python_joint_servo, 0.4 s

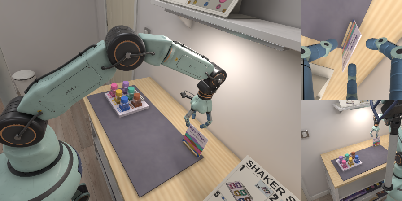R joints 16 43 65 2 67 -8, 603 -171 174, 0 0 -100, 99 -14 0, 56, tips 0 -36 146, 31 18 146, -31 19 146. Torso joints 315. Base. Camera 89 -485 685, 49 64 -60, 84 -54 10
arm.servo_j([0.278, 0.758, 1.139, 0.027, 1.169, -0.144])
arm.gripper.move(0.056)
arm.move_thumb(0.000, -0.036, 0.146)
arm.move_index(0.031, 0.018, 0.146)
arm.move_middle(-0.031, 0.019, 0.146)
torso.move(0.315)
base.move(0.000, 0.000, 0.000)

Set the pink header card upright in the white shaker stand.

arm.servo_j([0.320, 0.806, 1.041, 0.027, 1.217, -0.301])
arm.move_index(0.031, 0.017, 0.147)
arm.move_middle(-0.032, 0.019, 0.146)
